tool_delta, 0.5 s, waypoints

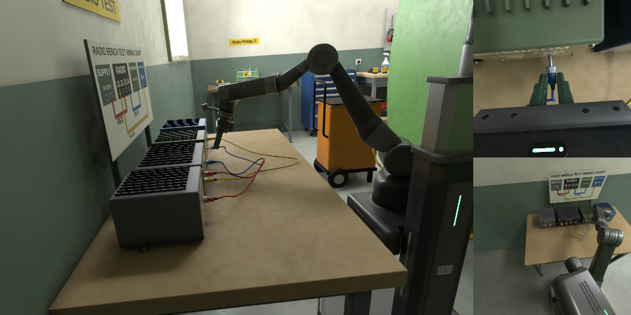R -107 353 1183, -34 94 -3, -9 0 100, 15. Base. Camera 414, -2 33 94, 100 6 0

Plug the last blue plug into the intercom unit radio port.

R506500503500500500485 B500500500
